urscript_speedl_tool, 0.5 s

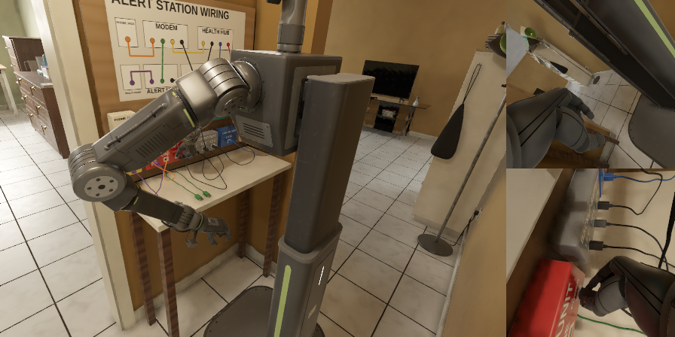R -287 474 1051, -74 66 12, 62 59 52, 3, tips 12 29 104, 13 51 105, 5 37 53, -9 35 47, -18 35 43. L -66 631 704, 13 96 24, -91 22 -36, 17, tips 12 -19 104, 13 -60 105, 5 -37 62, -8 -33 56, -18 -33 50. Base. Camera 1386, 3 44 90, 100 -7 0

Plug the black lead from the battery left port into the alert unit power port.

speedl(in_tool([0.004, -0.001, 0.002, 0.02, 0.01, -0.01]), a=5) # right
rq_move(255) # right
set_thumb([0.000, 0.000, 0.000]) # right
set_index([-0.003, 0.002, 0.002]) # right
set_middle([0.000, 0.000, 0.000]) # right
set_ring([0.000, 0.000, 0.000]) # right
set_little([0.000, 0.000, 0.000]) # right
speedl(in_tool([0.000, 0.000, 0.000, 0.00, 0.00, 0.00]), a=5) # left
rq_move(201) # left
set_thumb([0.000, 0.000, 0.000]) # left
set_index([0.000, 0.000, 0.000]) # left
set_middle([0.000, 0.000, 0.000]) # left
set_ring([0.000, 0.000, 0.000]) # left
set_little([0.000, 0.000, 0.000]) # left
set_base([0.000, 0.000, 0.000])
